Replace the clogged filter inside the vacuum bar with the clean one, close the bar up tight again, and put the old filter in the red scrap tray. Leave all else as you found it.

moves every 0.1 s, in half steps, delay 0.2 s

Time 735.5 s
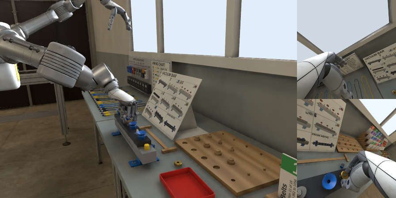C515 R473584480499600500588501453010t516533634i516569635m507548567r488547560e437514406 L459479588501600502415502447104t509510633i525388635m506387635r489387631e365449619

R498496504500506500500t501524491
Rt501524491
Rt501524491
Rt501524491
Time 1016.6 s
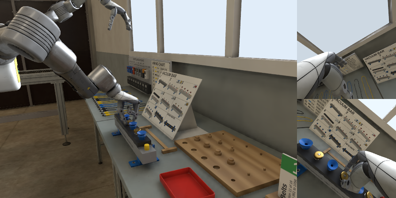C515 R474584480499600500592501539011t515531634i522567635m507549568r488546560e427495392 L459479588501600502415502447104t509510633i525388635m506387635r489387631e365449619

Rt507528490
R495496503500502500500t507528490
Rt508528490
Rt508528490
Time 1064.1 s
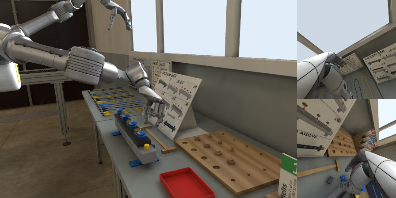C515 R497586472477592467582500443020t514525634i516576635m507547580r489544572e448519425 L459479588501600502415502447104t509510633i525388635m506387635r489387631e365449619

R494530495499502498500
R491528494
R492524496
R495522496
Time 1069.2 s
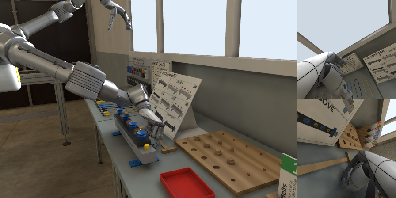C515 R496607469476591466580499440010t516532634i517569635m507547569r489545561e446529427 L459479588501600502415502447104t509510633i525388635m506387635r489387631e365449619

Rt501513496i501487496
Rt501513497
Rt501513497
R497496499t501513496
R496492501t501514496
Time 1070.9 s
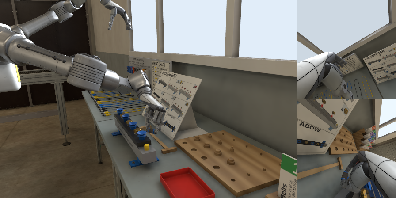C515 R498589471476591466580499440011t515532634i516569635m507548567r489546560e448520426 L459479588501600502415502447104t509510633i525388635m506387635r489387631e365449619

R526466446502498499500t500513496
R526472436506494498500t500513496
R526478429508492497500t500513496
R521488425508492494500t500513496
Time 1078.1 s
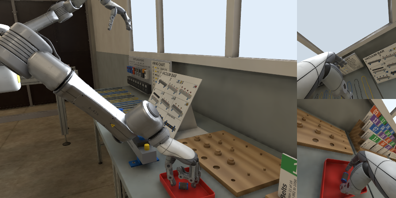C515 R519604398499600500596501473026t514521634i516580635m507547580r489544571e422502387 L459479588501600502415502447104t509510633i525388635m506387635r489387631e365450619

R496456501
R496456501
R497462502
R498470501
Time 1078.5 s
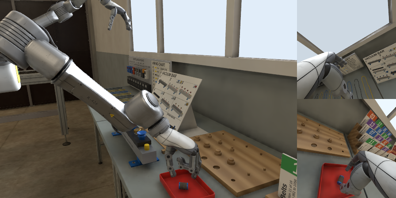C515 R519595398499600500596501473026t514521634i516580635m507547580r489544571e421495386 L459479588501600502415502447104t509510633i525388635m506387635r489387631e365450619

R496480501
R496488498
hold
hold
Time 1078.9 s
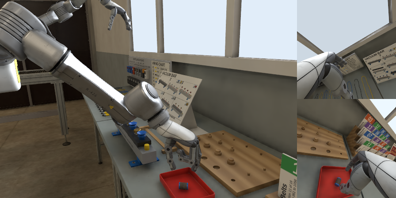C515 R519591398499600500596501473026t514521634i516580635m507547580r489544571e420492386 L459479588501600502415502447104t509510633i525388635m506387635r489387631e365450619

hold
R497488502t499496500i500504500
R497476502t499493500i500507500
R494460499t498490500i500510500
R488446494t498489500i500511500
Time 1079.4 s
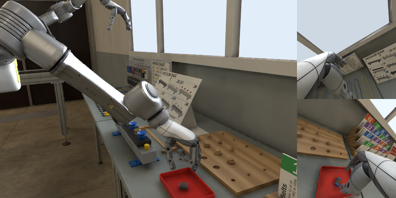C515 R519590398499600501596501473029t513519634i516582635m507547580r489544571e420490386 L459479588501600502415502447104t509510633i525388635m506387635r489387631e365450619

R479438483t498489500i500511500
R463436472t498489500i500511500
R451438461t498489500i500511500
R442440455t498489500i500511500
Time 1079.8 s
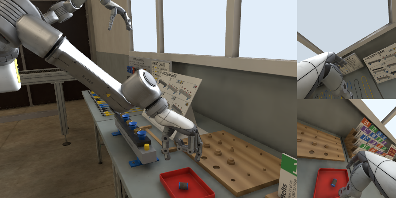C515 R517580396500600500596501473049t511506634i516596635m507547580r489544571e416479386 L459479588501600502415502447104t509510633i525388635m506387635r489387631e365450619

R437442451t498490499i500510499
R435442452t499493499i500506499
R438446456
R440450459
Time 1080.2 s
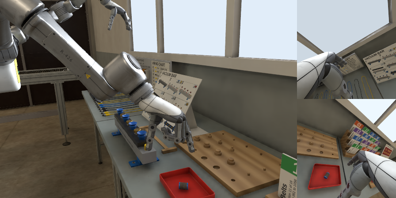C515 R506568387500600500596500473070t509492634i516610635m507547580r489544571e409461388 L459479588501600502415502447104t509510633i525388635m506387635r489387631e365450619

R448456463
R457464469
R468474478
R477484484
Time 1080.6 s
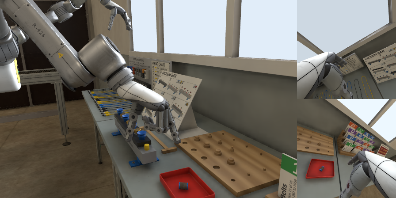C515 R496558379500600500596500473073t509490633i516612634m507547580r489544571e401451389 L459479588501600502415502447104t509510633i525388635m506387635r489387631e365450619

hold
hold
R496498501
hold
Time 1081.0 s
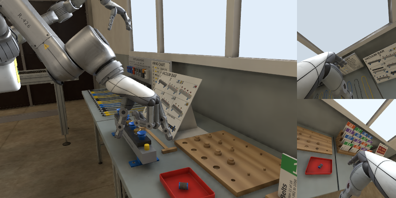C515 R493556376499600501596501473073t509490633i516612634m507547580r489544571e399449389 L459479588501600502415502447104t509510633i525388635m506387635r489387631e365450619

hold
hold
hold
hold
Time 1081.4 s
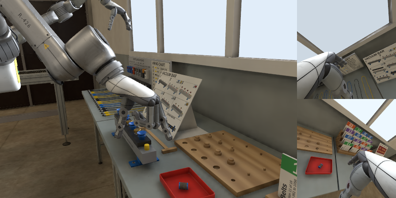C515 R493556376499600500596501473073t509490633i516612634m507547580r489544571e399449389 L459479588501600502415502447104t509510633i525388635m506387635r489387631e365450619

hold
hold
hold
hold
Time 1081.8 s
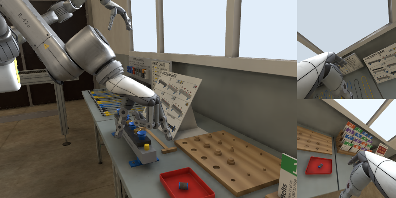C515 R493556376499600500596501473073t509490633i516612634m507547580r489544571e399449389 L459479588501600502415502447104t509510633i525388635m506387635r489387631e365450619

done
